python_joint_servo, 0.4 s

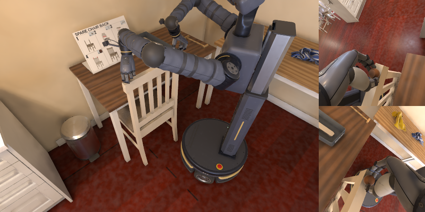R joints 110 21 -98 109 118 -107 -155, 392 -82 970, 9 17 -98, -47 -86 -20, 24, tips 15 26 124, 24 65 125, 6 65 125, -10 40 64, -21 39 58. L joints 120 31 -125 83 107 -100 155, 557 262 970, 8 -18 -98, 40 -90 20, 24, tips 16 -28 124, 24 -67 125, 6 -67 125, -10 -40 64, -21 -40 57. Torso joints 606. Base. Camera 52 943 1641, 28 -61 -74, -92 -40 -2
right.servo_j([1.926, 0.365, -1.717, 1.901, 2.067, -1.862, -2.703])
right.gripper.move(0.024)
right.move_thumb(0.015, 0.026, 0.124)
right.move_index(0.024, 0.065, 0.125)
right.move_middle(0.006, 0.065, 0.125)
right.move_ring(-0.010, 0.040, 0.064)
right.move_little(-0.021, 0.039, 0.058)
left.servo_j([2.099, 0.548, -2.178, 1.451, 1.875, -1.748, 2.701])
left.gripper.move(0.024)
left.move_thumb(0.016, -0.028, 0.124)
left.move_index(0.024, -0.067, 0.125)
left.move_middle(0.006, -0.067, 0.125)
left.move_ring(-0.010, -0.040, 0.064)
left.move_little(-0.021, -0.040, 0.057)
torso.move(0.606)
base.move(0.000, 0.000, 0.000)

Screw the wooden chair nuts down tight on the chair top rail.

right.servo_j([1.964, 0.433, -1.802, 1.815, 2.303, -1.642, -2.048])
right.gripper.move(0.008)
right.move_thumb(0.017, 0.045, 0.118)
right.move_index(0.022, 0.056, 0.123)
right.move_middle(0.005, 0.054, 0.121)
right.move_ring(-0.010, 0.040, 0.060)
right.move_little(-0.021, 0.039, 0.055)
left.servo_j([2.164, 0.680, -2.169, 1.686, 1.600, -1.533, 2.024])
left.gripper.move(0.009)
left.move_thumb(0.016, -0.040, 0.121)
left.move_index(0.023, -0.059, 0.123)
left.move_middle(0.006, -0.060, 0.123)
left.move_ring(-0.010, -0.040, 0.059)
left.move_little(-0.020, -0.041, 0.054)
torso.move(0.604)
